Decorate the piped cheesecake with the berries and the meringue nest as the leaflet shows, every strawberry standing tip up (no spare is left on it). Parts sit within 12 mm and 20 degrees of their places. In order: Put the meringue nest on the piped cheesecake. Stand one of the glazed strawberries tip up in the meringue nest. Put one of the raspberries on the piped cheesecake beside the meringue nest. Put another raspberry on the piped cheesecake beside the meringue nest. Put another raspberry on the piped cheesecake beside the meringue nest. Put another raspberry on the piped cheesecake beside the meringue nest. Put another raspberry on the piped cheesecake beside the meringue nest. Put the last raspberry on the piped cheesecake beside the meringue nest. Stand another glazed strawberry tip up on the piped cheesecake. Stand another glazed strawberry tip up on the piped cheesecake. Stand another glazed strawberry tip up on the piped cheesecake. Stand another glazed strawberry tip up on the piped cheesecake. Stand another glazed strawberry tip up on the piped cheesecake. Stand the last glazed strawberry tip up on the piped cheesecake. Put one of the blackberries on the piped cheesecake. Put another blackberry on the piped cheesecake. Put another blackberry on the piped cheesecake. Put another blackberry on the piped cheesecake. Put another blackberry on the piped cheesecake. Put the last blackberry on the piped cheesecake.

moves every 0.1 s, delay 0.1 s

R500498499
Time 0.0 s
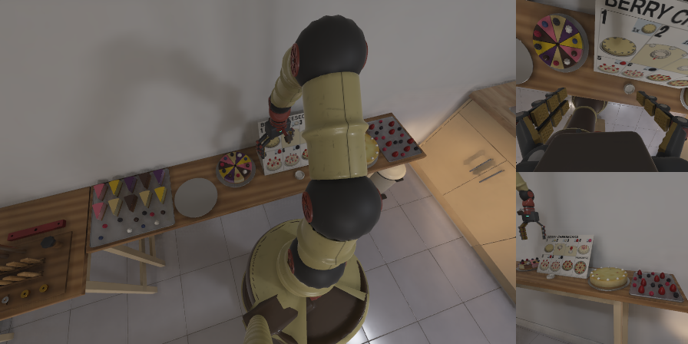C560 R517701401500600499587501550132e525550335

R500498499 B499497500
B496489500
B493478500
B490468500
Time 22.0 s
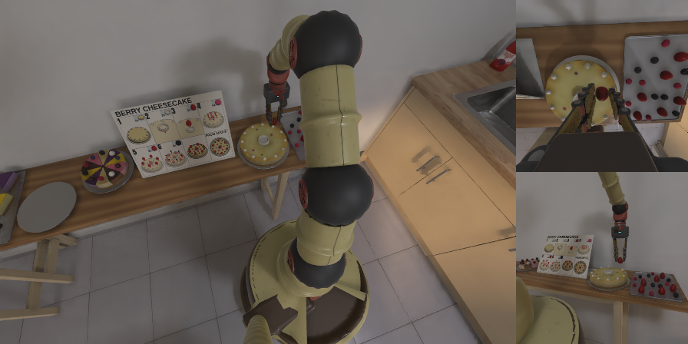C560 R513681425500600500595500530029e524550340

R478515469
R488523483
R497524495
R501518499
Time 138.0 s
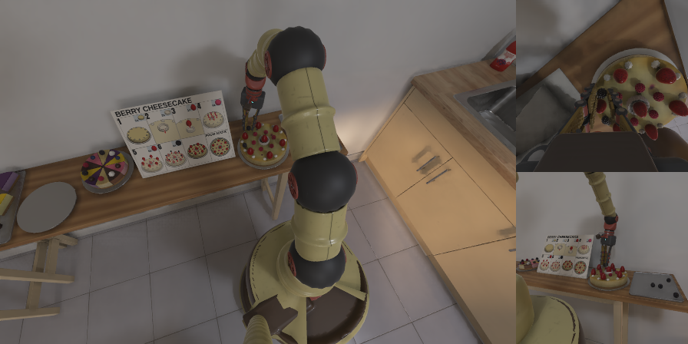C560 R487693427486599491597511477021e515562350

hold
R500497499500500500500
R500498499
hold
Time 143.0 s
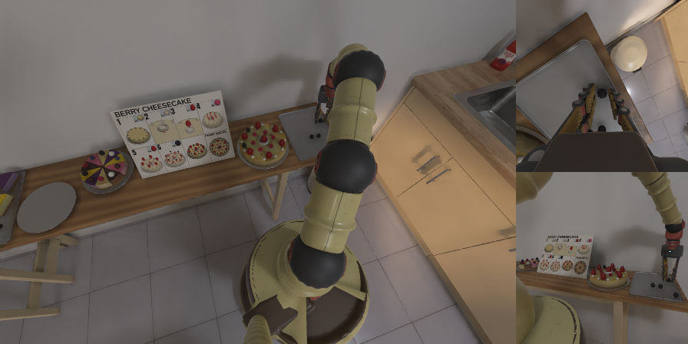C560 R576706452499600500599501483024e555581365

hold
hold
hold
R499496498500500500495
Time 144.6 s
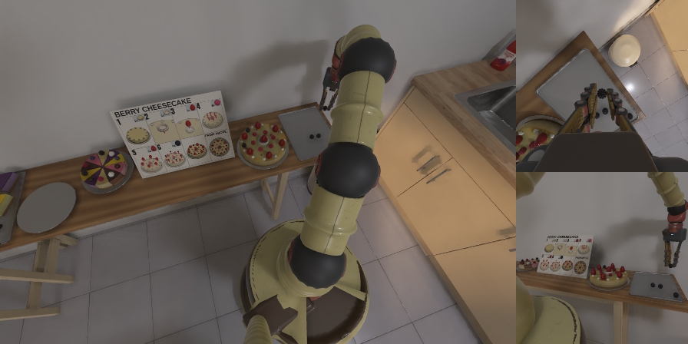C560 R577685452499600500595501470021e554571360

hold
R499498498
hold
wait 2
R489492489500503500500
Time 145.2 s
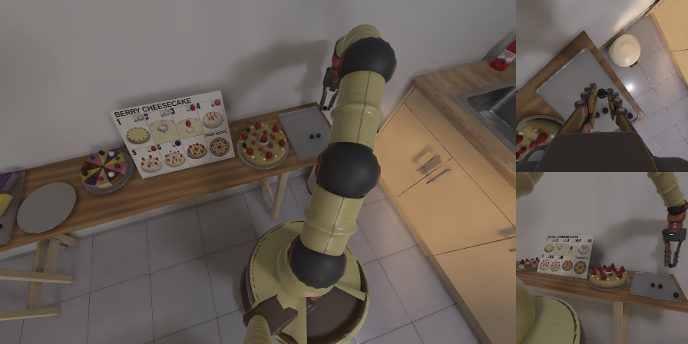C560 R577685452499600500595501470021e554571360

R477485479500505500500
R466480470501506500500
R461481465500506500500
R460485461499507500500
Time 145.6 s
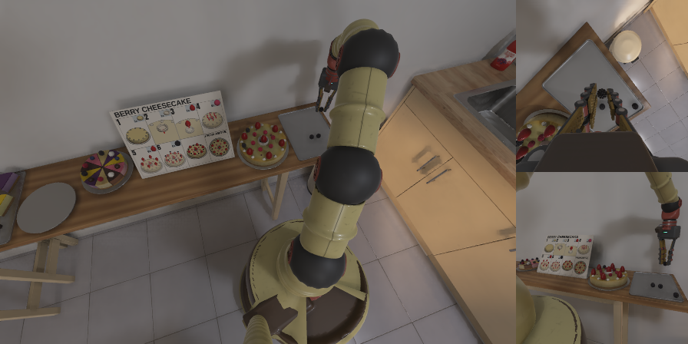C560 R569681445499600501594501465021e549563353

R461487460499508501500
R461490459499508501500
R460491458499507501500
R458493457499507501500
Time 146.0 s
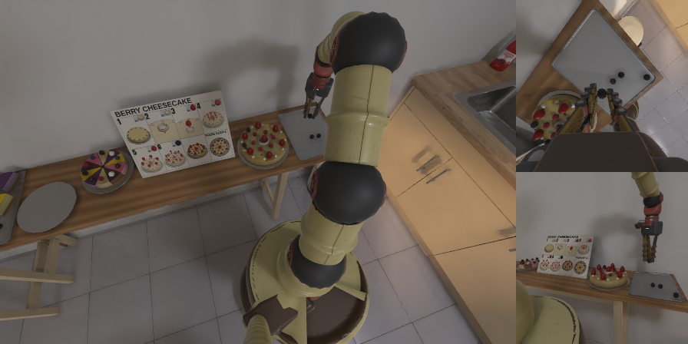C560 R553676430500600501589501455021e541551340

R457494458499507500500
R457496457499507500500
R456498457499507501500
R457505458499507501500
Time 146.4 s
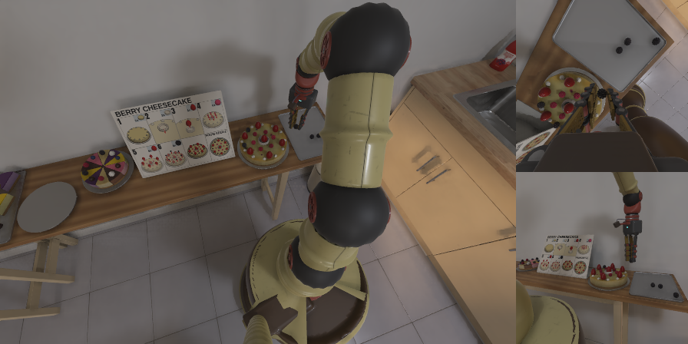C560 R536674413500600501584500446021e533543327

R461514461499507501500
R473527474499506501500
R487537488500504501500
R496538498500502501500
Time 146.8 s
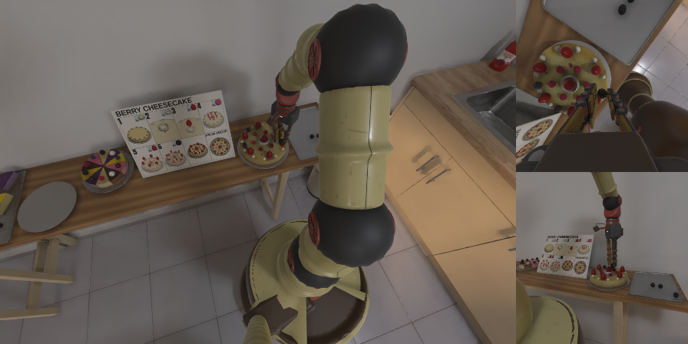C560 R521680398500600501578500438021e528540321

R499531500
R500519499
R501511498501500500515
R501503498501500500507
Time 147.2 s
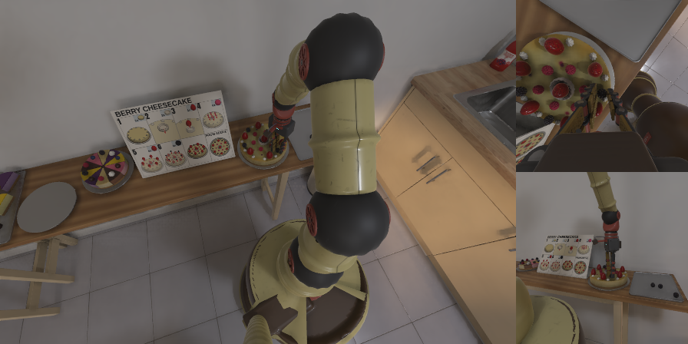C560 R519694397499600500577500437021e527546328

hold
R500499499500500500500
hold
hold
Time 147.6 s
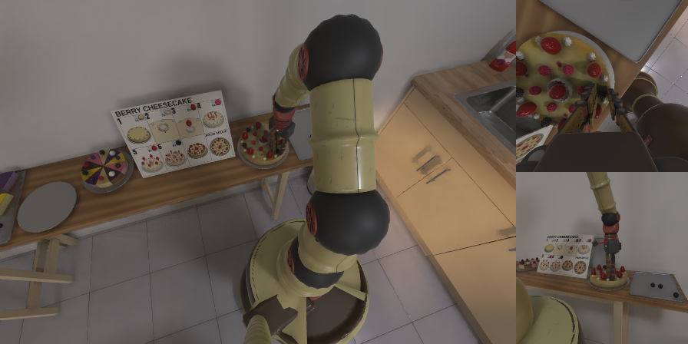C560 R520695397499600500577501437024e527546329

R500498499
hold
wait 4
R500499500
hold
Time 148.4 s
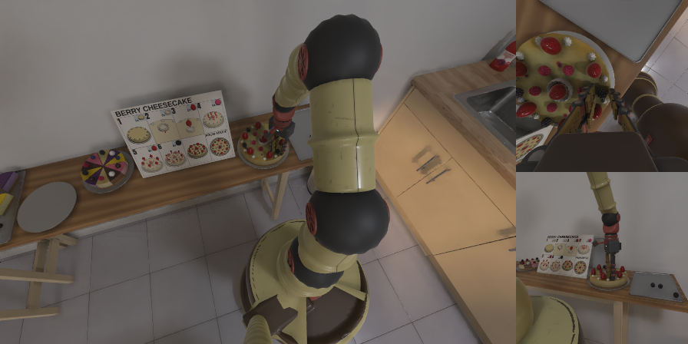C560 R520695397499600500577501437028e527547329

hold
hold
R501484499
R503469499500500500504
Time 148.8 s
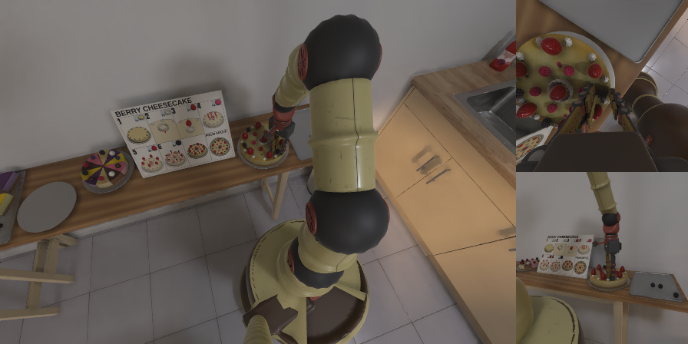C560 R520695397499600500577501437028e527547329

R507456501500497500500
R514456502500494500500
R530472508500491500500
R544492512500489500500
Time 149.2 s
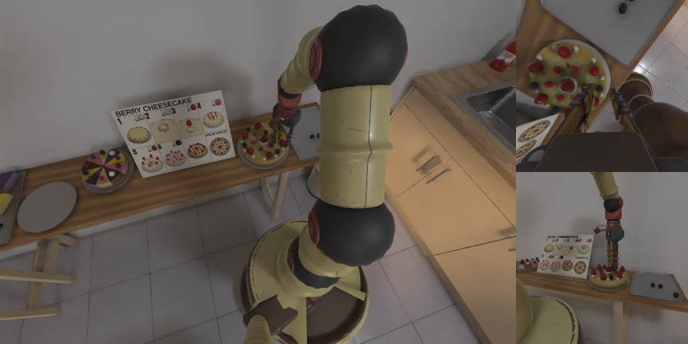C560 R524679399499600501581501441032e529540321

R552507513499488500500
R552511511500487499500
R551514510500487499500
R549514510500487499500
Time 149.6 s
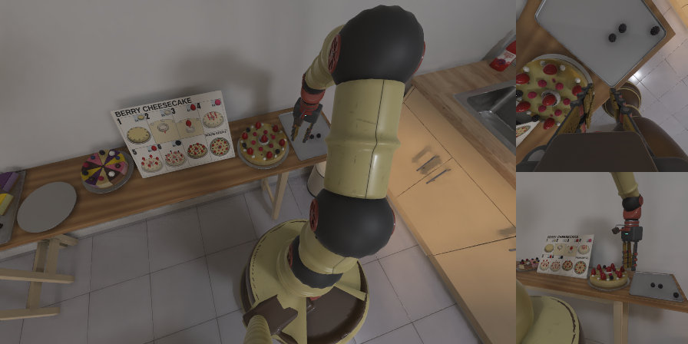C560 R544682404498600500590501456032e536542324

R548515512500487499500
R549516512501487499500
R550516513501487499500
R552514513501487499500
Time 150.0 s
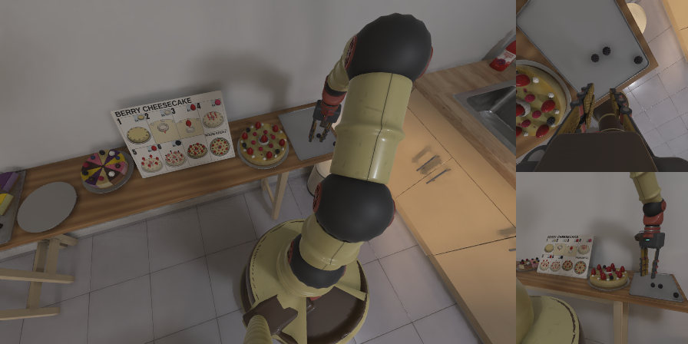C560 R564689409498600500596502473032e545548333

R551513512501487499500
R549512510501487499500
R538509507500488498500
R526505504500490498500
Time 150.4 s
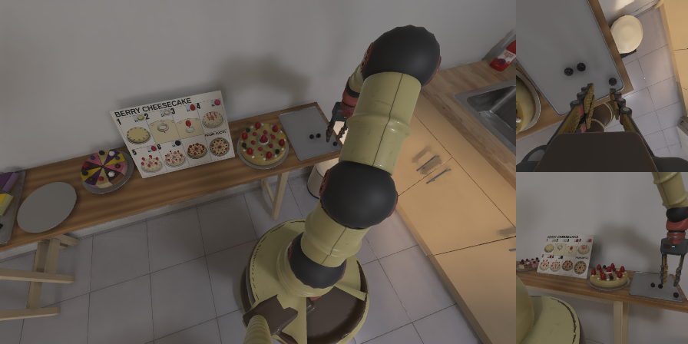C560 R584695414498600500600502492032e556555340

R513501502501494499500
hold
hold
R499499499500500499500
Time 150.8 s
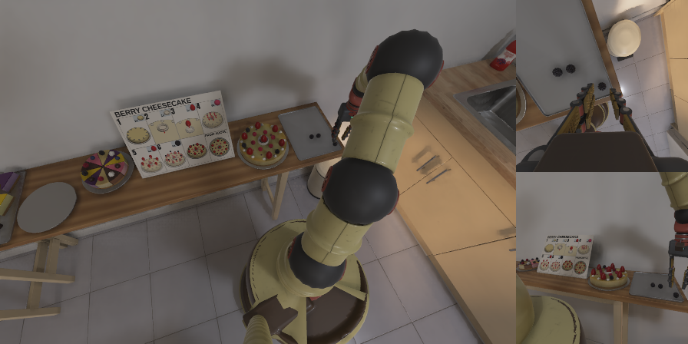C560 R589696416499600500600501499032e559558342

hold
hold
R500507499
R499515498
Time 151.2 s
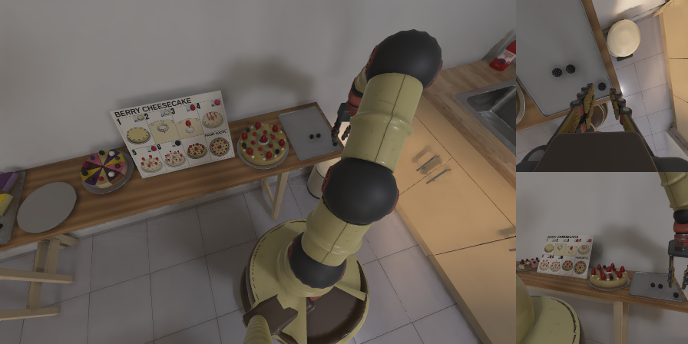C560 R589696416499600500600501499032e559558342

R499520498
R499517500501500500491
R499513499
R499508498
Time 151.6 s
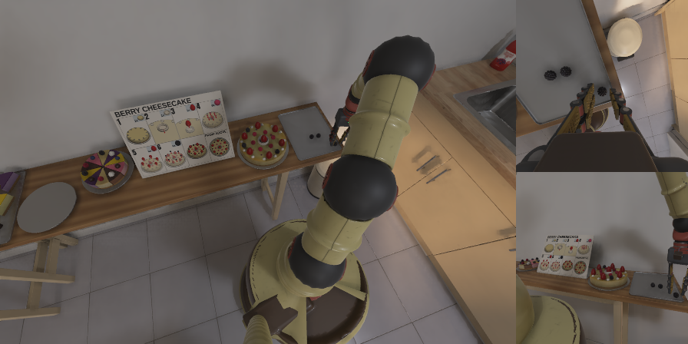C560 R589704416499600500600501499032e560562345

R499503499
hold
hold
R500497498500500500494
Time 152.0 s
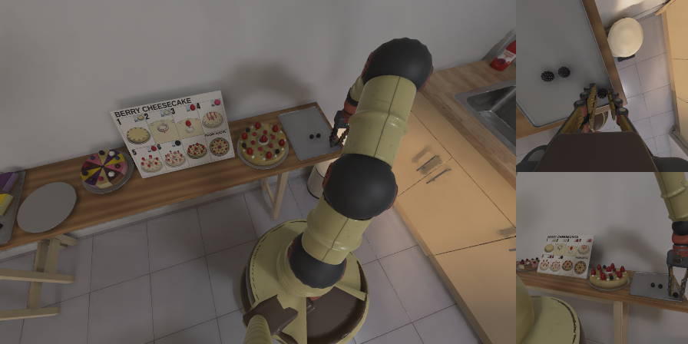C560 R589706416499600500600501499023e561563346

hold
hold
hold
R500496499500499500495
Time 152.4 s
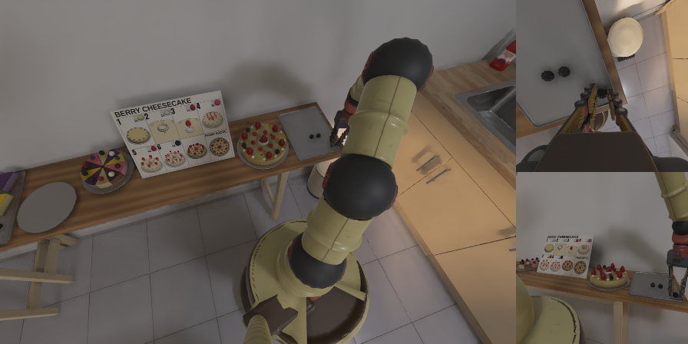C560 R589706416499600500600501499021e561563346

R500486499500497500500
R500472500500496500500
R498459501500494500500
R497455500500493500500
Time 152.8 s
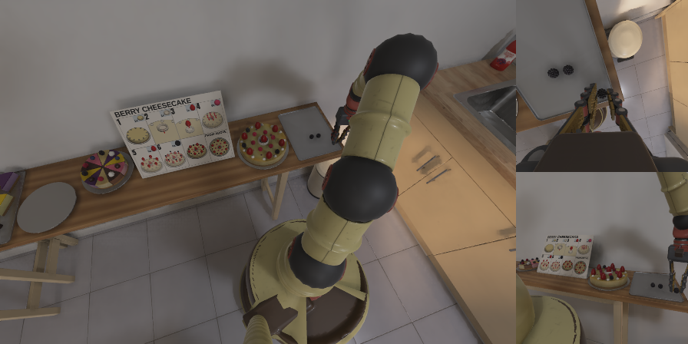C560 R589699416499600500600501503021e560560343

R499461500500493500500
R501473500499494500500
R501487499
R500495500500499500500
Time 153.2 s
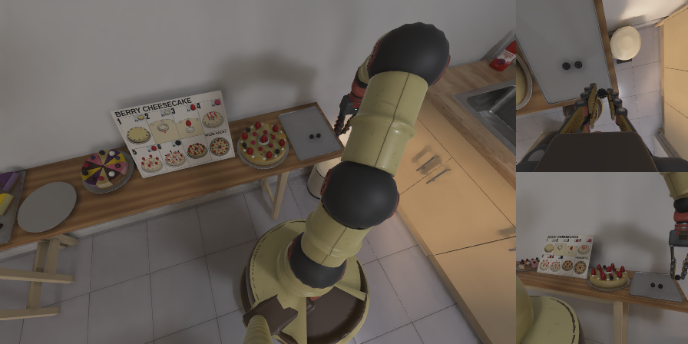C560 R589685417499600499599501513021e558554339

hold
hold
hold
hold
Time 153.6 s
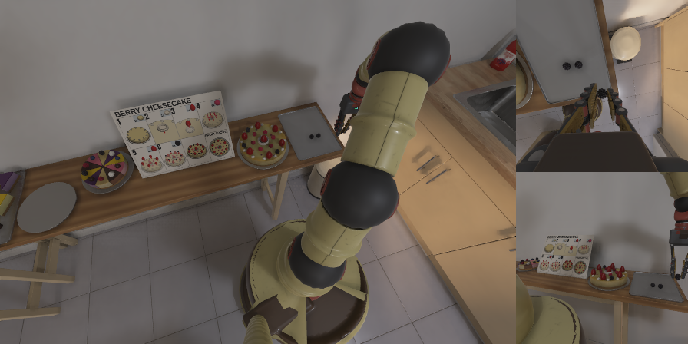C560 R589685417499600500599501513021e557553338

R500498498
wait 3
R486492499500499500500
R472486499500497500500
R458482500500496500500
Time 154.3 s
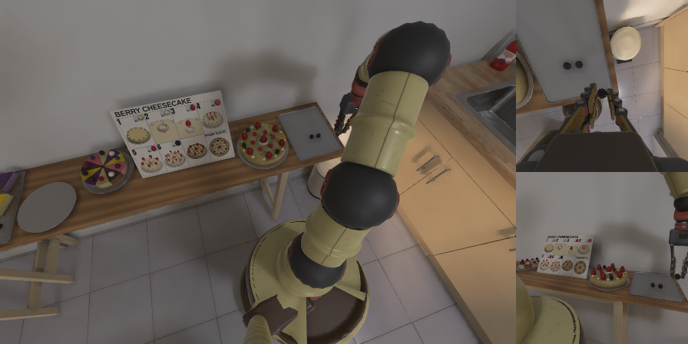C560 R587685416499600500599501513021e556553337

R450483500500496500500
R446486501500496500500
R446490500500496501500
R447492500500496501500
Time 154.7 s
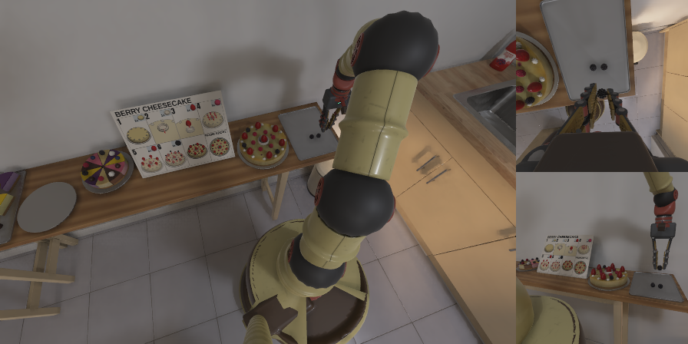C560 R568678417500600500598500519021e547548334

R447493501500496501500
R446495503500496501500
R445497504500496501500
R445502504500496501500
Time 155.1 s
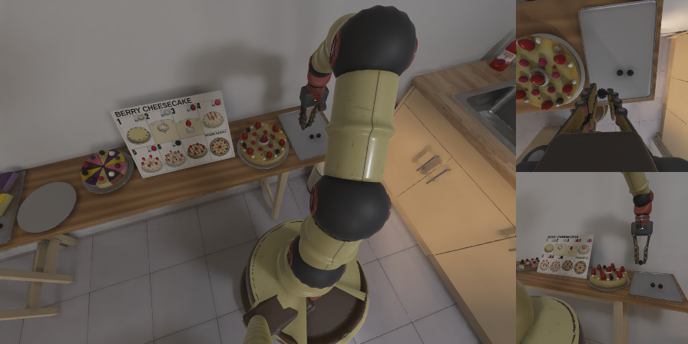C560 R546676418500600500597500524021e538546333

R448508502500497501500
R465522501500497501500
R484534501
R496536500
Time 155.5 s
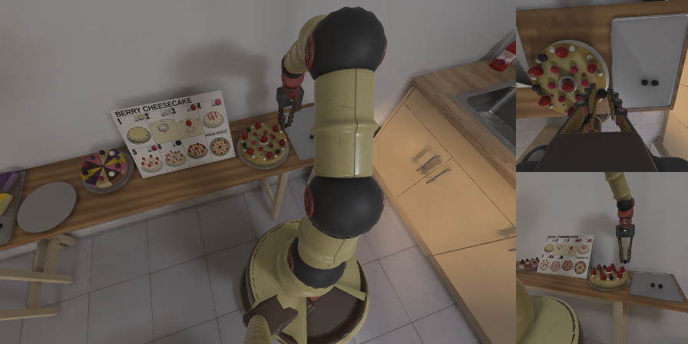C560 R526680420501600500596500529021e530548336

R500530499
R501519498
R500512497500500500514
R500504498500500500507
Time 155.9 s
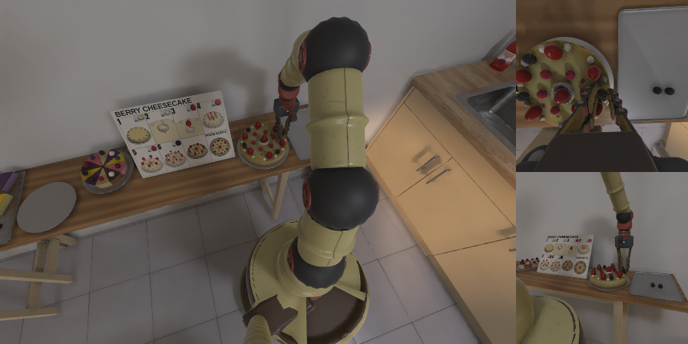C560 R525693419499600499595501530021e529554341

hold
hold
hold
hold
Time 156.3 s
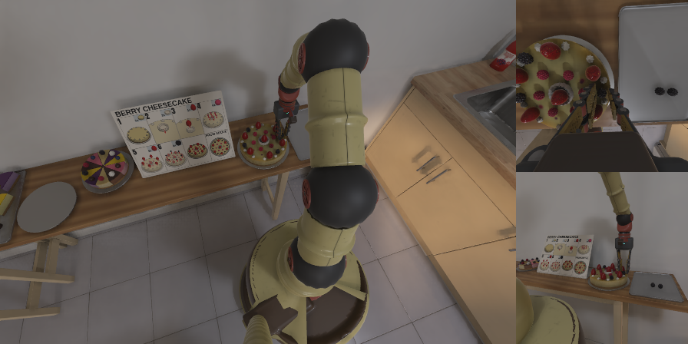C560 R525695420499600499595501530028e529554342

hold
hold
R499489499
R500478499501499500504
R501465499501498500500
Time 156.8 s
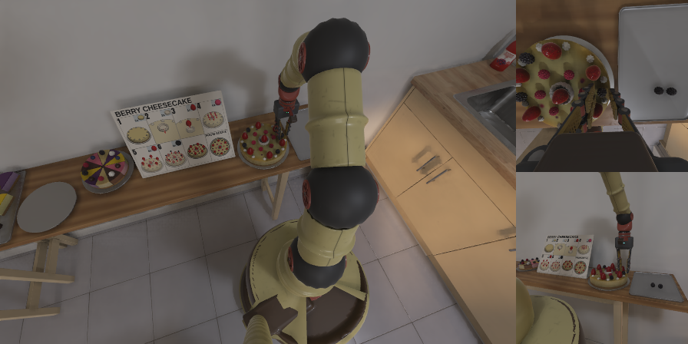C560 R525693420499600499595501530028e529554342

R503460499500495500500
R513463502500490500500
R524473504500485500500
R535489505499483500500
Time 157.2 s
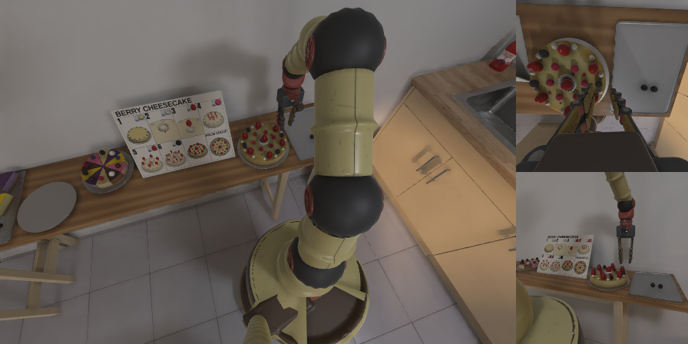C560 R529678421499600500592501540032e531547336

R539502506499482500500
R540513504500482499500
R537516504501482499500
R534518502500482499500
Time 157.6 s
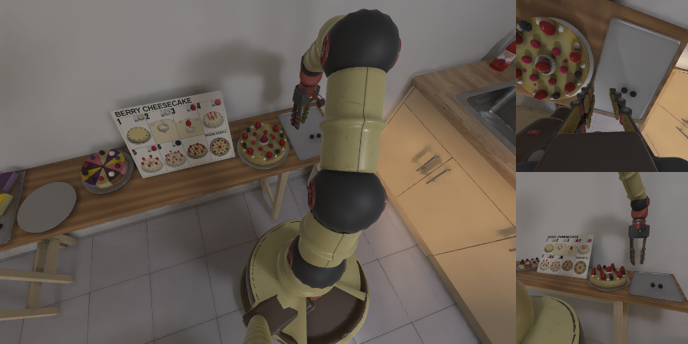C560 R544681423499600499578501562032e537549337

R532521503500482499500
R531524504501482499500
R528524503501483500500
R521519501501484500500
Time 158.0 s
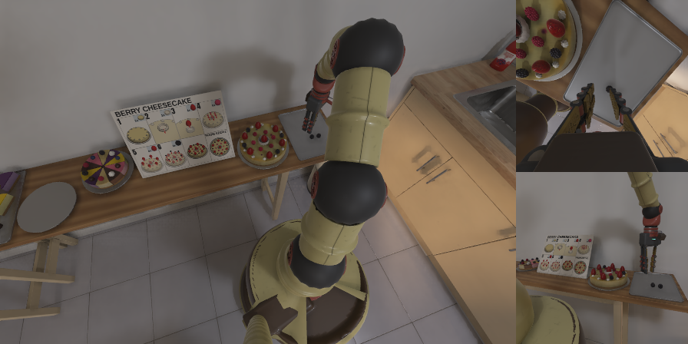C560 R558690425500600499560501580032e543555343

R513512500501487499500
R505505499500492499500
hold
hold
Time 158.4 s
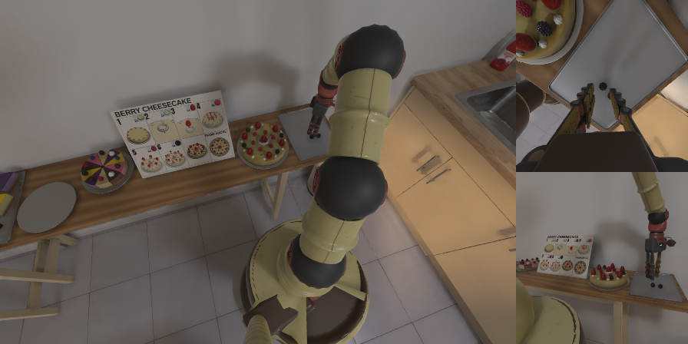C560 R562695426500600499546501589032e547559346

hold
R502508499
R503518499
R502522500
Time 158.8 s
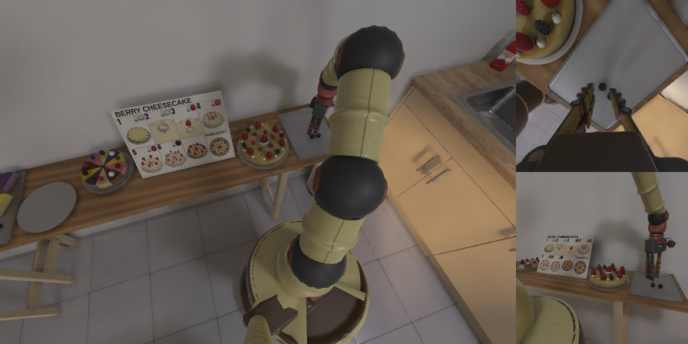C560 R563698426500600499546501589032e547559347

R501518501501500500491
R500512499
R500507497
R499502498
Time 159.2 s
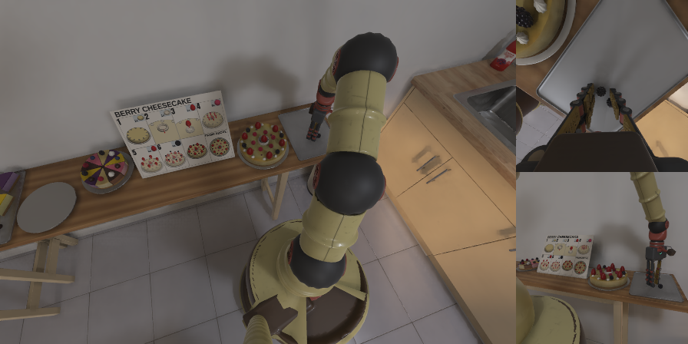C560 R563705426500600499546501589032e548564350

hold
hold
R500498499500500500492
hold
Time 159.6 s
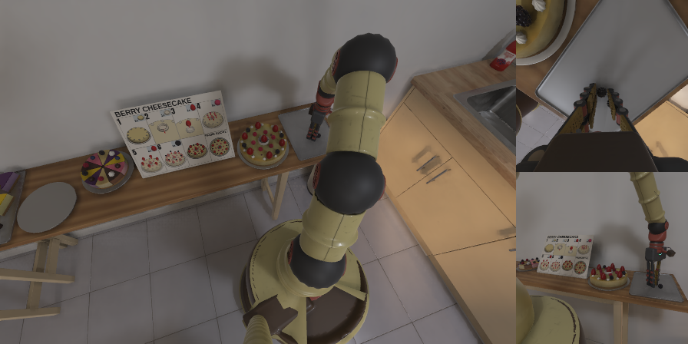C560 R563706426500600499546501589022e548564351

hold
hold
R500496498
R499486498
